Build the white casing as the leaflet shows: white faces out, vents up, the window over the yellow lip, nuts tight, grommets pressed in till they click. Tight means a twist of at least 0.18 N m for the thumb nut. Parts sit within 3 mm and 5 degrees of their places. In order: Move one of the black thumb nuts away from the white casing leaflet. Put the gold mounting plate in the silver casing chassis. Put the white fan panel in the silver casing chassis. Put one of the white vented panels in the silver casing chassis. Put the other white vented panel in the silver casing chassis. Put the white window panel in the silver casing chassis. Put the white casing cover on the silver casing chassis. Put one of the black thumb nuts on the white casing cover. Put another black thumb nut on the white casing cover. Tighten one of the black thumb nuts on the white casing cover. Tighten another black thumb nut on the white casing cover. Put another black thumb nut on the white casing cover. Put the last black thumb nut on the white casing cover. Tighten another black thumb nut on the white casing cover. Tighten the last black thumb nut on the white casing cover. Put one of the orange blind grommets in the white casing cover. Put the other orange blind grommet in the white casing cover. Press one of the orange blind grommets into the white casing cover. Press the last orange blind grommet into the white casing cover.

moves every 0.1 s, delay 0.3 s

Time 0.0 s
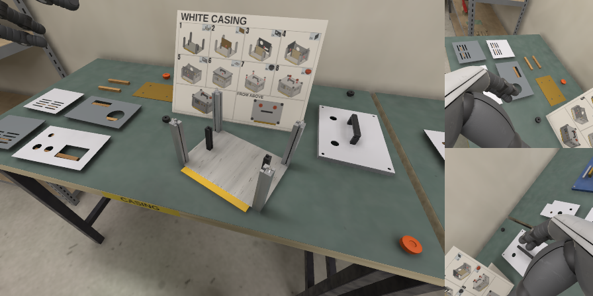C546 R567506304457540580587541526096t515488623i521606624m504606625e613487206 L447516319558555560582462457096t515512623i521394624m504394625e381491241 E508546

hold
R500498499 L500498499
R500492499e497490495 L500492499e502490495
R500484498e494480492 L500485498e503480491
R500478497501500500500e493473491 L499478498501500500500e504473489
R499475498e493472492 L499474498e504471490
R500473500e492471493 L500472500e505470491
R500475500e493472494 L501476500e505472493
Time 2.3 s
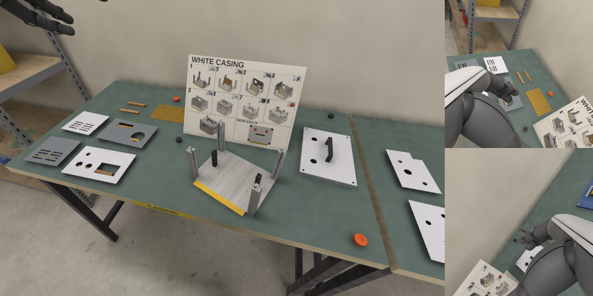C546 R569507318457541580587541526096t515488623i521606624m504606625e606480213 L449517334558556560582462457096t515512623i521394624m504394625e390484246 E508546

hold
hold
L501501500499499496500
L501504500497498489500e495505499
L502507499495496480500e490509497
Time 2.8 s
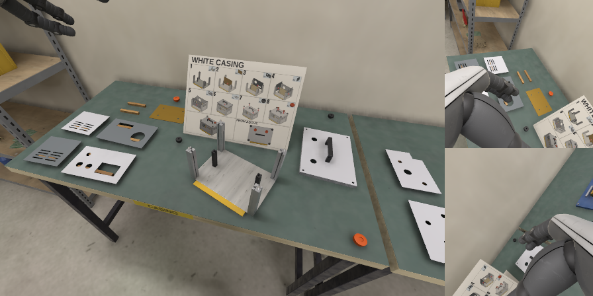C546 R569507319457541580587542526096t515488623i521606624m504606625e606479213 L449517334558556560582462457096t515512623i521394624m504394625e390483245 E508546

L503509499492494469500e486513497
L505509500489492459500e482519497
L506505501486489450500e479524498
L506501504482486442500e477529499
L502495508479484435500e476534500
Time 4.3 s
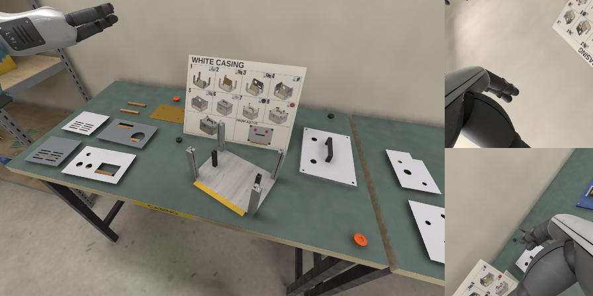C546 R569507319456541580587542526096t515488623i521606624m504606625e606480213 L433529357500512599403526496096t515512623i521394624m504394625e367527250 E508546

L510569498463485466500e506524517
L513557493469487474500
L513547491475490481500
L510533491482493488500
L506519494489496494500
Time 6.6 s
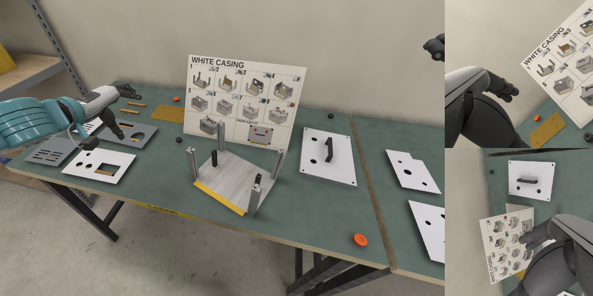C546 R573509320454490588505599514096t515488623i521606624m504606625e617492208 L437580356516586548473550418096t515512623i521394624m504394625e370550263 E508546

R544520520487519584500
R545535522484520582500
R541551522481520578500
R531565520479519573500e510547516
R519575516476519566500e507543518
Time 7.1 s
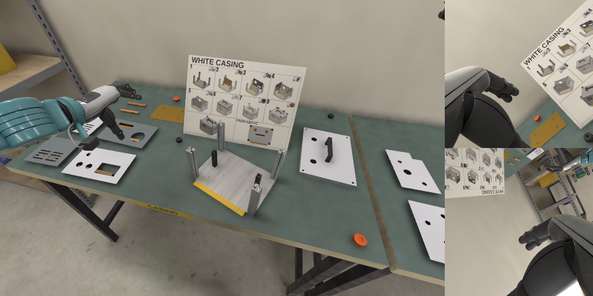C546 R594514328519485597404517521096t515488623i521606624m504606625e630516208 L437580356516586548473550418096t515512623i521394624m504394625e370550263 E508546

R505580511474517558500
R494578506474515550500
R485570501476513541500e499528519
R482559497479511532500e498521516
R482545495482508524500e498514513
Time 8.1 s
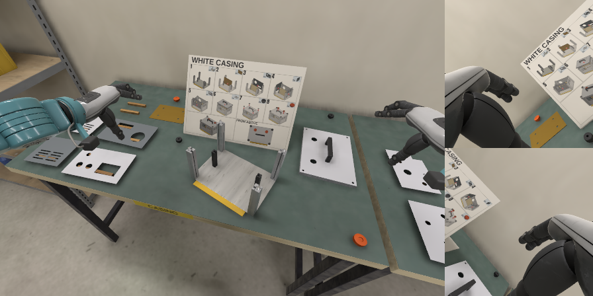C546 R596580334499586551496449586096t515488623i521606624m504606625e634549224 L437580356516586548473550418096t515512623i521394624m504394625e370550263 E508546

hold
hold
hold
hold
Ri501500500m501500500
Ri502500500m502500500
Ri502500500
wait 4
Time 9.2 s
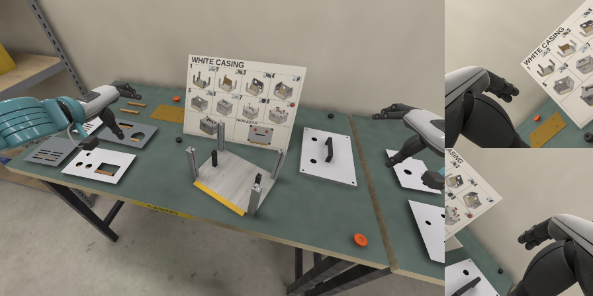C546 R596580334498587550497450586096t515488623i523606624m506606625e634550225 L437580356516586548473550418096t515512623i521394624m504394625e370550263 E508546

R486500498500497500500t500503501i501494501m500497500 L500502500
R471501497500493500500t500508501i501488501m500491500 L500505500
R459502497500489500500t500511501i500486501m500488500 L500507500
R452502497500486500500t500512500i500488500m500488500 L500508501
R447502496500485500500t500511500i500489500m500488500 L500508500
R446503495500486500500t500512500i500489500m500488500 L500508500
R447503495500486500500t500513500i500489500m500488500 L500508500
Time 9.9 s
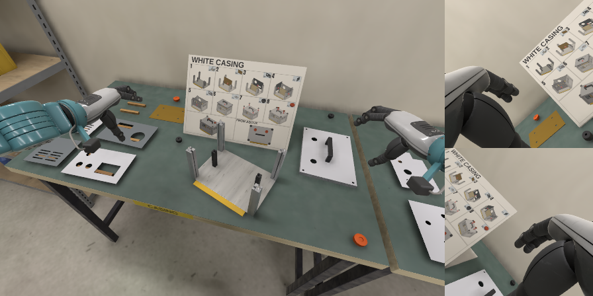C546 R583581332492587550487450586082t515498624i524592626m506596625e634553228 L437582356516586548473550418096t515512623i521394624m504394625e370551263 E508546

R447502496500485500500t500512500i500495500m501489500 L500509500
R447502497500485500500t500504500i500495500m501495500 L500509500
R447502496500486500500t500503500m500496500e483515531 L500508500
R447502496500486500500t500499500i500499500m500499500e481513531 L500508500
R447502496500485500500t500508499i500496499m500495499e479512531 L500508500
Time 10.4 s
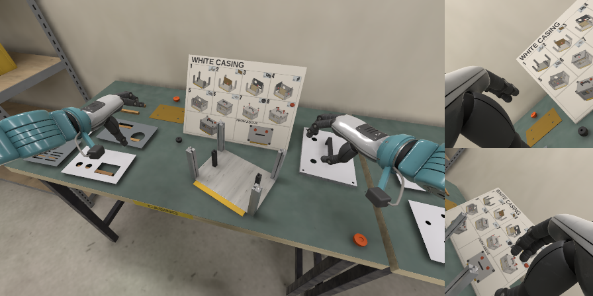C546 R554582330480587546465450579048t515515624i524578626m506578625e628563241 L437587356516586548473550418096t515512623i521394624m504394625e370553263 E508546

R447503496500485500500t500501500i500500499m500499500e476512531 L500508500
R446503496500485500500t500505500i500497500m500497500e474511532 L500509500
R446502496500486501500t500499500i500502500m500501500e472508531 L500509500
R447502496500486501500m500501500 L500508500
R447502496500486500500i500502500 L500508500
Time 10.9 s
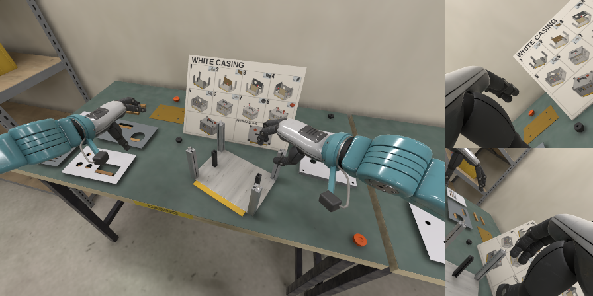C546 R525584328469587539445450567040t515519624i524574625m507574625e617571257 L437591357516586548473550418096t515512623i521394624m504394625e371555263 E508546

R447503496500485500500 L500508500
R449502497500486500500 L500508500
R454502497501488500500 L500507500
R464501497501490501500 L500506500
R475500498500493501500 L500504500
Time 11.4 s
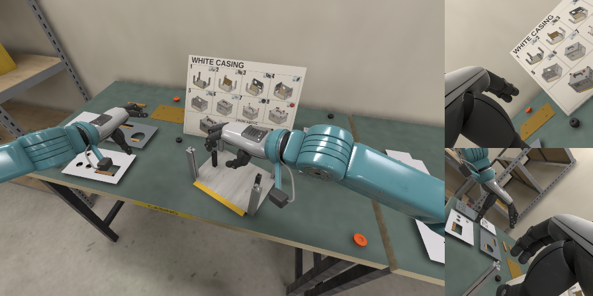C546 R497585326460587530429450550042t515519624i524576625m507575625e601574274 L437596357516586548473550418096t515512623i521394624m504394625e371557263 E508546

R488500499
R497500500500499500500
R500500500
hold
hold
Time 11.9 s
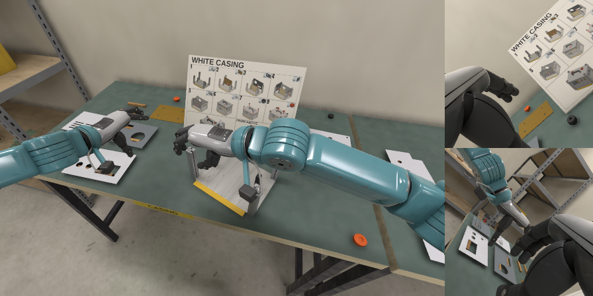C546 R482586324456587524424450541042t515519624i524576625m507575625e589573282 L437598357516586548473550418096t515512623i521394624m504394625e372558263 E508546

B502505497
B505513491
B509522485
B512530480
B515538474
B518545469
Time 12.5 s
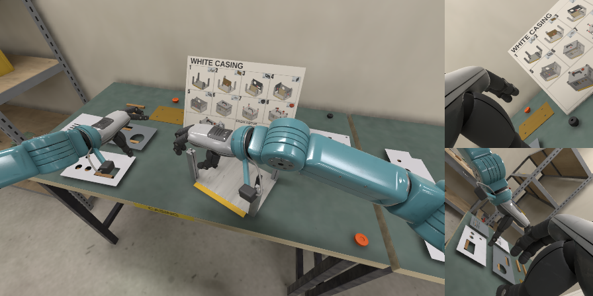C546 R482585324456586525424450541042t515519624i524576625m507575625e589573282 L437598357516586548473550418096t515512623i521394624m504394625e372558262 E508546

B521551465
B524556462
B526559459
B526562458
B526563457
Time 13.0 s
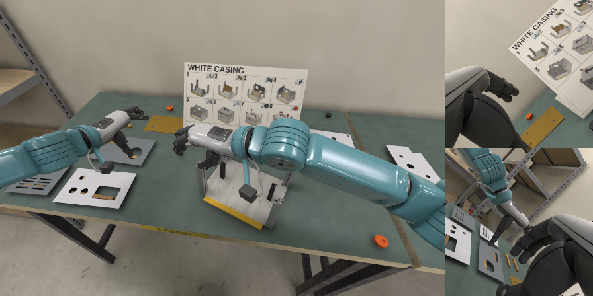C546 R482586324456586525424450541042t515519624i524576625m507575625e591573282 L437598357516586548473550418096t515512623i521394624m504394625e374558260 E508546

B527563457
B527561457
B525558459
B523555462
R501500499 B521550466
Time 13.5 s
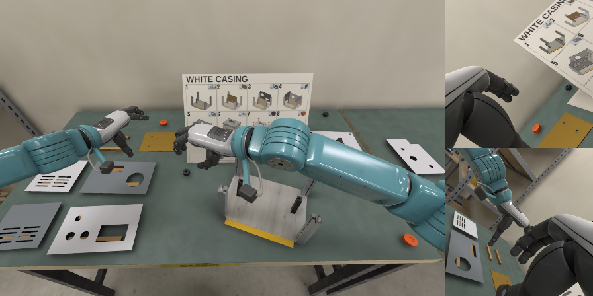C546 R482586324456587525424450541042t515519624i524576625m507575625e592573281 L438598357516586548473550418096t515512623i521394624m504394625e374558259 E508546

B518544470
B515537475
B512529480
B508520486
B504511492
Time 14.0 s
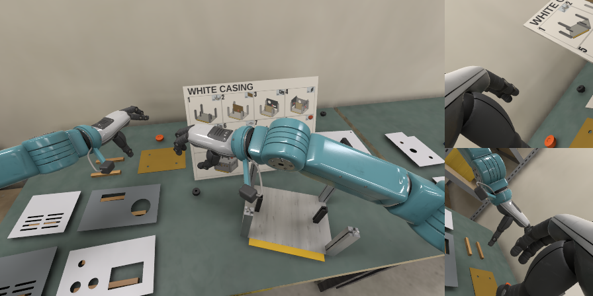C546 R483586324456587524424450541042t515519624i524576625m507575625e591573281 L438598357516586548473550418096t515512623i521394624m504394625e373558260 E508546

hold
hold
hold
hold
hold
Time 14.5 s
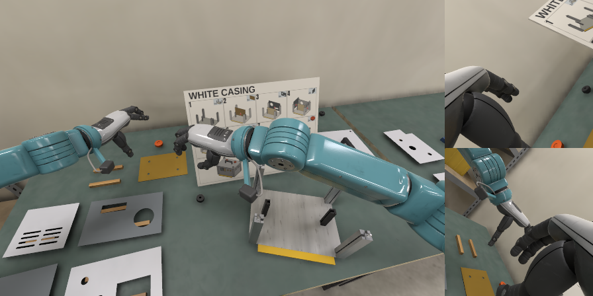C546 R482586324456587524424450541042t515519624i524576625m507575625e589573282 L438598357516586548473550418096t515512623i521394624m504394625e372558263 E508546

R499511501498500496500
R499524502495500492500
R498535503493500488500
R498541504492500485500
R498545503491500484500
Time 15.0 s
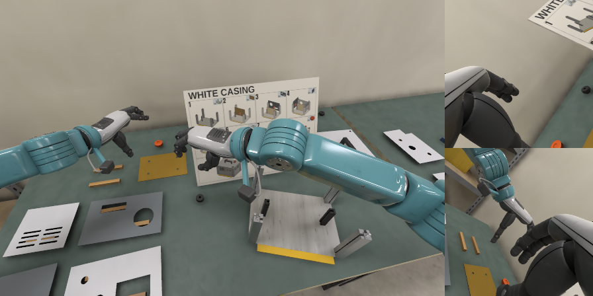C546 R482589325459589523422454542042t515519624i524576625m507575625e589573282 L437598357516586548473550418096t515512623i521394624m504394625e371558263 E508546

R497545503491500484500
R497543503492500484500
R498540504493501485500
R499531503494501489500
R499521502496500493500
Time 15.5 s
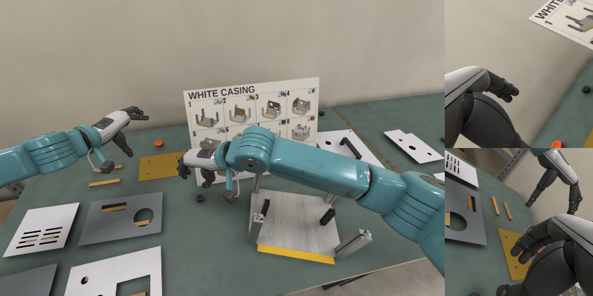C546 R482612326485599508413483546042t515519624i524576625m507575625e580572286 L437598357516586548473550418096t515512623i521394624m504394625e371558263 E508546

R500511500498500496500
hold
R500500500
hold
R500501501
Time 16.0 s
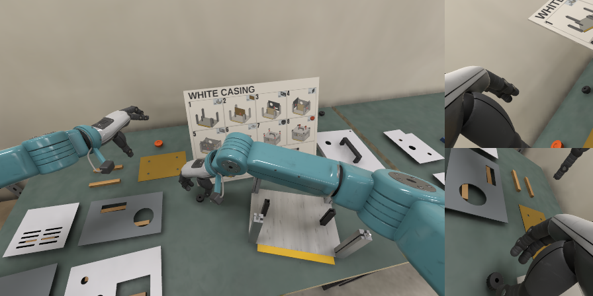C546 R482624326500600500412500548042t515519624i524576625m507575625e570573288 L437598357516586548473550418096t515512623i521394624m504394625e372558263 E508546

R500509500
R500517500
R500520500
R500518500t500502500i500498500m500498500
R500514500t500504500i500499500e498503499
R500511500t501513498i499494500m500494499
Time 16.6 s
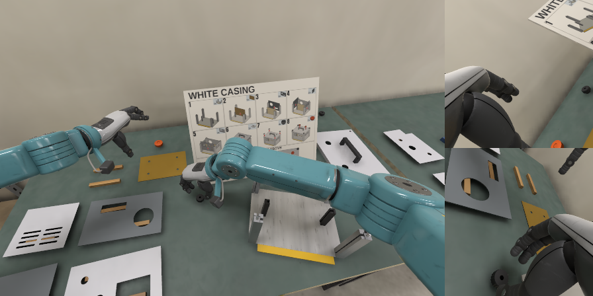C546 R482629327500600500412500548042t515519624i524576625m507575625e570574287 L437598357516586548473550418096t515512623i521394624m504394625e371558263 E508546

Rt500502500i500499500m500499500
Rt500510498i500494499m500495499
R500500500t499494501i500501500m500502501
hold
Ri500503501
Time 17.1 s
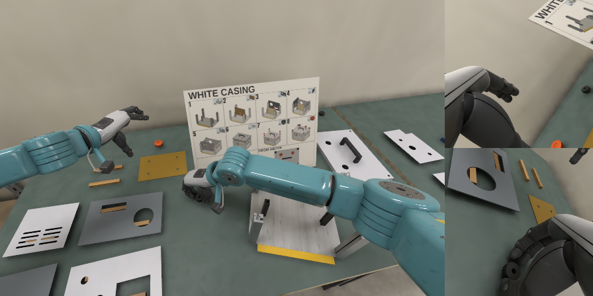C546 R482634327500600500412500548031t516526623i523572625m507571625e569577286 L437598357516586548473550418096t515512623i521394624m504394625e371558263 E508546

Rt500502500i500498500m500497500
Rt500507500i500492500m500491500
Rt500504500i500498500m500498500
Rt502517496i499492498m499492497
Rt500502500i500497500m500496500
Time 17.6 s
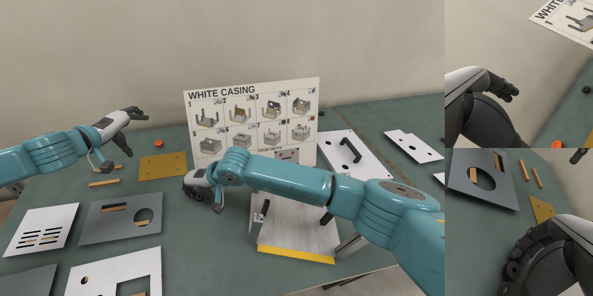C546 R482634327500600500412500548033t515523624i523571625m507571625e569577286 L437598357516586548473550418096t515512623i521394624m504394625e371558263 E508546

Rt500501501
Rt500508498i500496499m500496498
Rt503527489i499489496m499489494
Rt505538481i498484493m499484491
Rt504533484m499484493
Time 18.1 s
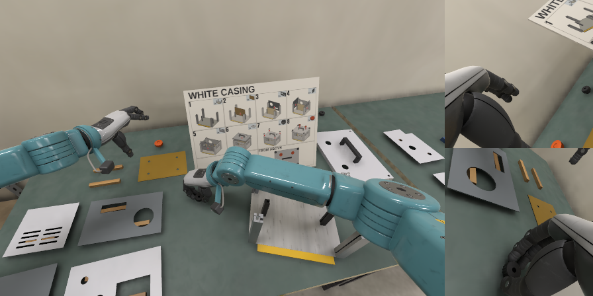C546 R482634327500600500412500548020t515529624i523565625m507564626e569577286 L437598357516586548473550418096t515512623i521394624m504394625e372558263 E508546

Rt503533484i497483494m499481492
hold
Rt503531485m500482492
R500498500t502528487i498486495m501485493
R500486500t501525489i499487496m501486494
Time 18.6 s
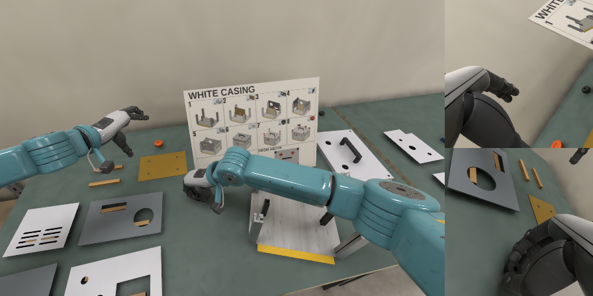C546 R482634327500600500412500548015t516534623i523564624m505564625e569577286 L437598357516586548473550418096t515512623i521394624m504394625e371558263 E508546

R500472500t501524490i499488496m500487494
R500458500t501522491i499489497m500488495
R500450500t500521492i498490497
R500446500t500520492m500488495
R501446500t500520493e504471511
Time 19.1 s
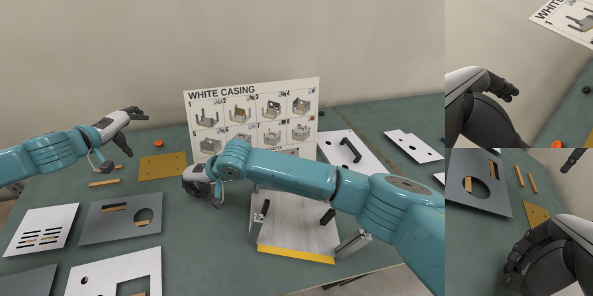C546 R482626326500600500412500548016t516533623i524563625m506564625e570574287 L437598357516586548473550418096t515512623i521394624m504394625e371558263 E508546

R509448499t500519493i499491497m499489495e510470508
R519452499
R533463497
R545476496t501522492i499491497m500488495
R552487495t502523491i498490497m500487495
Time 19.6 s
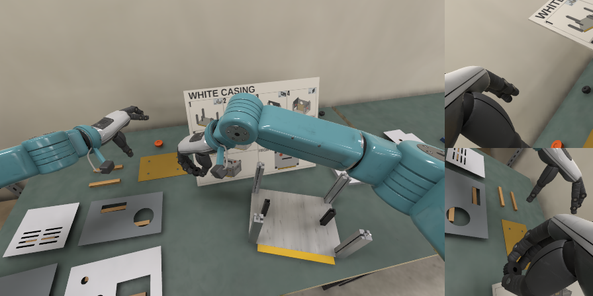C546 R485599326500600501412500548016t515533623i523563625m506564625e573561292 L437598357516586548473550418096t515512623i521394624m504394625e372558263 E508546

R554493495
R554497495
R555499495
R555501495
R555501495e539495469
